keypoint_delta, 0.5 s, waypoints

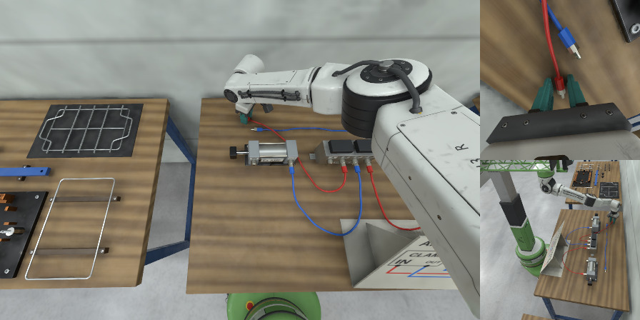R 26 604 422, 0 100 1, -47 1 -88, 30. Base. Head 0 69. Camera 1477, 0 93 36, 100 0 0

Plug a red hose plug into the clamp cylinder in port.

R500500500486500474514500526
